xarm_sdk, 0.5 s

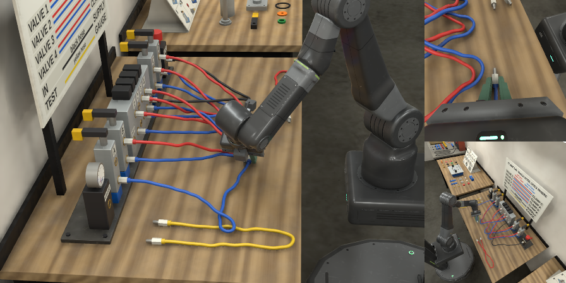R 441 104 17, -10 -52 -85, -98 18 0, 15. Base. Camera 302 1563 1025, 13 -83 -54, -99 -13 -5
arm.set_servo_cartesian([441.3, 103.7, 17.1, 179.8, -31.9, -100.5])
arm.set_gripper_position(115)
base.move(0.0, 0.0, 0.0)

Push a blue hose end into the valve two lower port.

arm.set_servo_cartesian([442.0, 104.1, 34.1, 179.8, -31.9, -100.4])
arm.set_gripper_position(2)
base.move(0.1, 0.0, 0.0)
